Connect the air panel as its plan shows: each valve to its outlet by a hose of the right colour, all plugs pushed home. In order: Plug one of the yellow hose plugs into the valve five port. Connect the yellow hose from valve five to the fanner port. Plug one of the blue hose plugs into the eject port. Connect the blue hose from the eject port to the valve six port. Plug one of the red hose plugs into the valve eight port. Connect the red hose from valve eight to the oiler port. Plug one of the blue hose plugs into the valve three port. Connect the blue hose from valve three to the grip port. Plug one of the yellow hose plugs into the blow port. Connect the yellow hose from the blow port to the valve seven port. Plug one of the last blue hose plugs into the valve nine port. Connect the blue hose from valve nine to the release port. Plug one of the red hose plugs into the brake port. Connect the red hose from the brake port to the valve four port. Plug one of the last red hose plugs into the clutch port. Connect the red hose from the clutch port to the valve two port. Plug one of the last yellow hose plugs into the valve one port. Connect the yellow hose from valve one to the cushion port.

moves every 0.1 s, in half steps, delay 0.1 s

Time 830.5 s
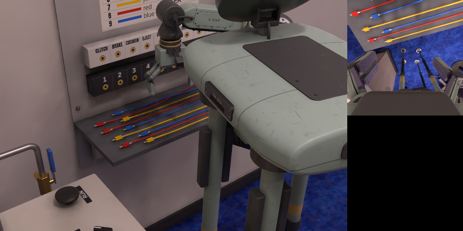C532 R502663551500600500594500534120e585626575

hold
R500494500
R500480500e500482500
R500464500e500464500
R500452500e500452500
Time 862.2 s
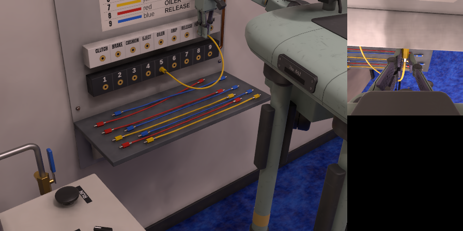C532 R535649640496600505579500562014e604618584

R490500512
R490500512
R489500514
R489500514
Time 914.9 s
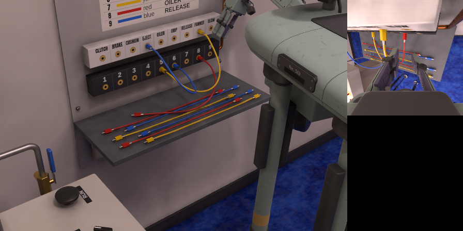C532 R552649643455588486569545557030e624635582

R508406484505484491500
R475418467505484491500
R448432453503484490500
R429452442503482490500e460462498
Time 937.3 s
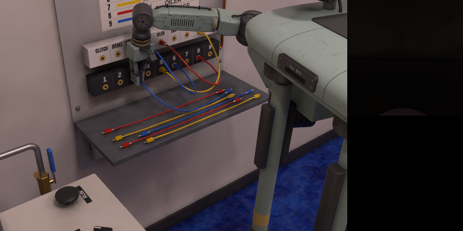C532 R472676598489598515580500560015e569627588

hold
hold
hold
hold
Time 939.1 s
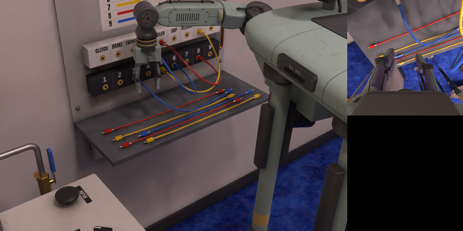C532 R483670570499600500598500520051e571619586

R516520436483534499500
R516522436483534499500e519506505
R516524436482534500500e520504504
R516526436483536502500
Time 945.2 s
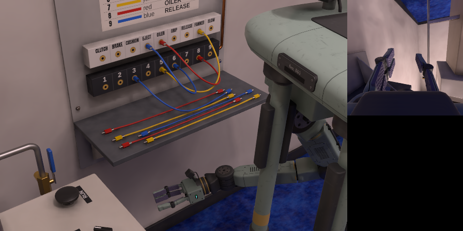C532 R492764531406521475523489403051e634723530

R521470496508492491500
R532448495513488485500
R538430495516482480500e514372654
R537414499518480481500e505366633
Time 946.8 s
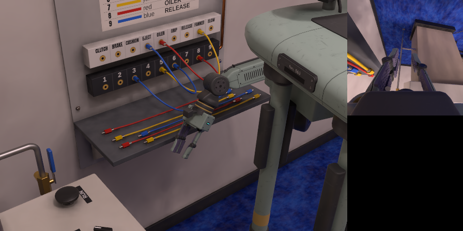C532 R511711537457582462571505430031e624650584

R522428521519476477500e461418504
R533432529519474480500
R545438542518472481500
R563452559515468484500
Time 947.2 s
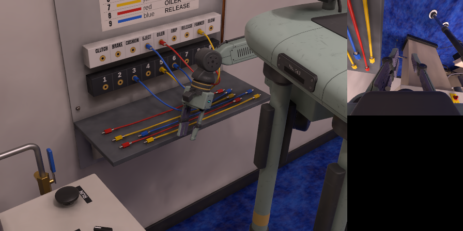C532 R517696542477593470583503445031e618633585

R571468568512466489500
R576482575512464492500
R576490575512462495500e550506474
R574496574512462495500e547508474
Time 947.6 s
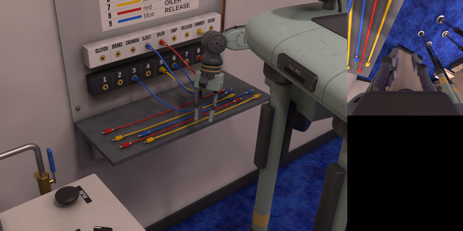C532 R531690556490597476594501467031e626631580

R571496574511462496500e547512474
R570498575511462496500e545500470
R569500577513464497500e542494467
R568502578514464499500e544506469
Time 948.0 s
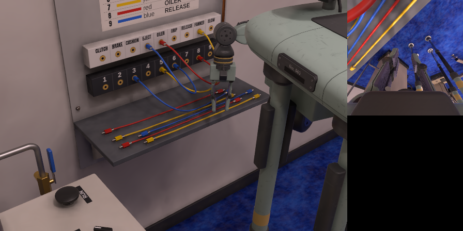C532 R546689571498598482600501494031e636632574

R566504580513462500500e541518472
R564508583512462502500e537522474
R558512587512462502500e531524478
R549516592513462503500e527528483
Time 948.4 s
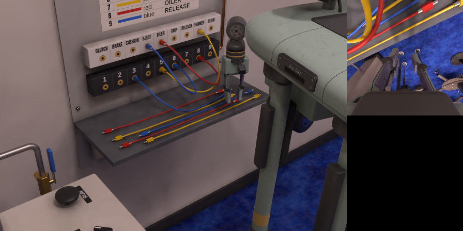C532 R559689587501600491598501520031e644634568

R539522594513462503500e518530491
R522530593512464504500e502530504
R508536594512466504500
R495532576510488503500
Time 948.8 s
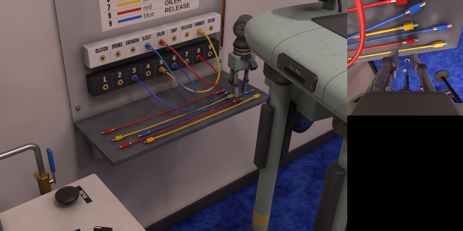C532 R565694606499600500589501546031e647640567

R488526555507514504500
R485518537506530502500
R490514525504536501500
R490508518502540501500e487492510
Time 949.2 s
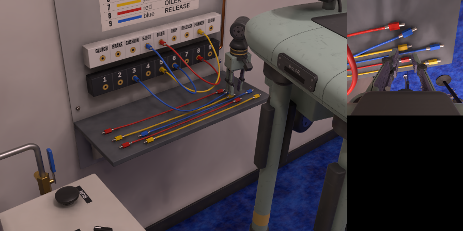C532 R563698617498600504593500537031e643644571

R492506516502542501500
R493502512500540500500
R492504509500538500500
R491502511500540500500
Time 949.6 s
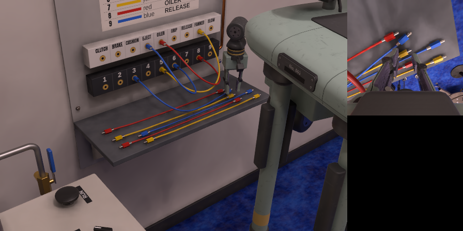C532 R561699620499600505600500509031e641643573

R494502511500540500500
R494502511500540500500e489492507
R494502511502538501500e491490505
R492500509502538501500
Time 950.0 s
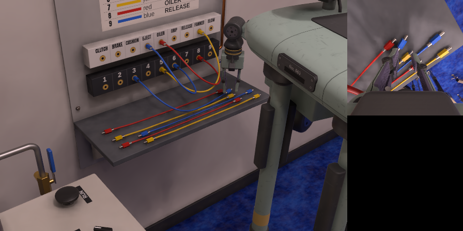C532 R559699622501600505598500480031e638642575

R492500509500538500500
R492502509500538500500
R492502509500538500500
R492502509500538500500
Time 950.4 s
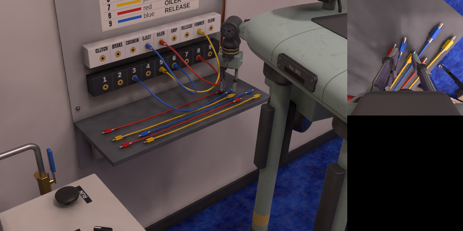C532 R558700624502600505589501454031e636641576

R495502509500536500500e485492509
R495502509500528500500
R494500508500518500500
R496500505500508500500
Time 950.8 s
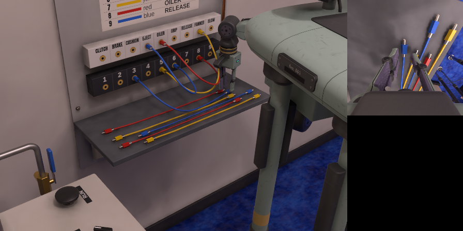C532 R557700626503600504576500435031e633640578

hold
hold
hold
R506494492497500503514
R513492487496500505500
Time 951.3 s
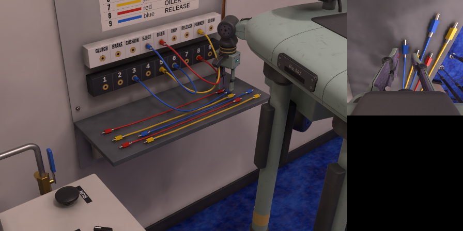C532 R556700626503600504574500433031e633640578

R513502487495500503500
R508516494
R500522500
R495516506
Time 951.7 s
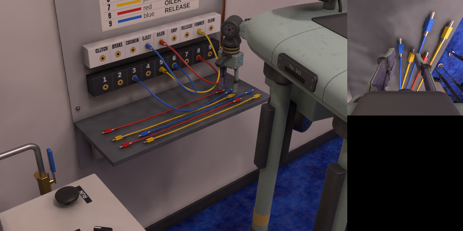C532 R559700624501600501574500433045e635642577

R488508511
R482502516
R480500518
R483498515
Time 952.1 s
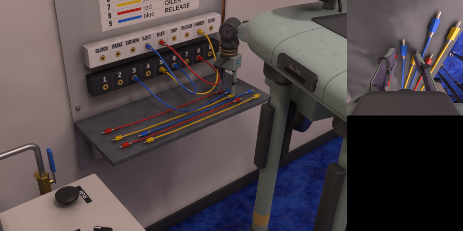C532 R557702626501600501574500433045e633643578

R493486505502500501500e497490500
R503472497502500504500e509482492
R512470492502500504500
R514476489501500506500
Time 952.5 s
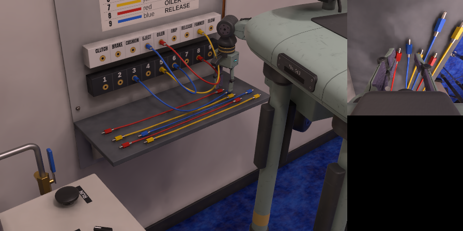C532 R555700627500600502574501433045e632641579

R510488490
R505496497500500503500
hold
hold
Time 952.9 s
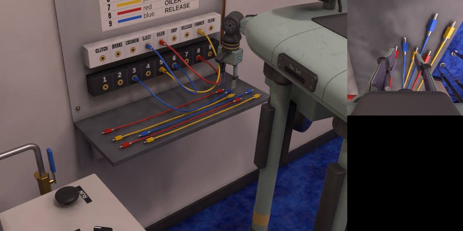C532 R557696626497600502574504433045e635641577

R505510494498500496500
R512520489496500492500
R510530490
R503530497
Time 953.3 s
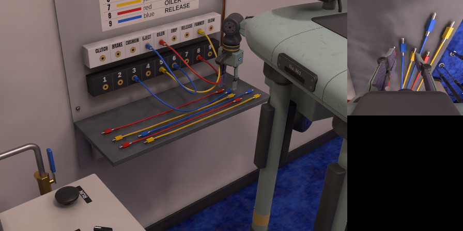C532 R558698625500600501574501433045e635641577

R492522506
R483508515
R479502519
R480500518
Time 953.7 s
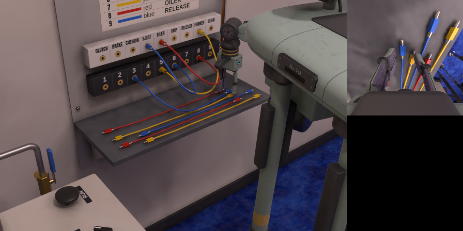C532 R557702626501600501574500433045e634643578

R488490511
R497478500e498482499
R509470492504502501500
R516472487507500504500
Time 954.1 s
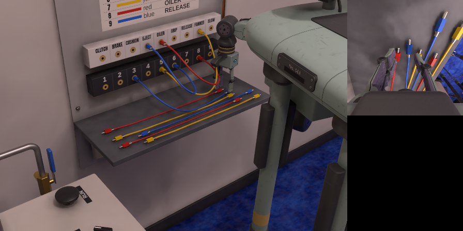C532 R554700628500600500574500433045e631642580

R512486489505500504500
hold
hold
hold
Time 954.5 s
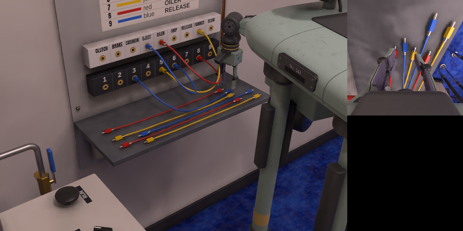C532 R557697626499600504574504433045e635640577

R508504512498500499475
R518508522496500499500
R521512528494500498500
R518512522
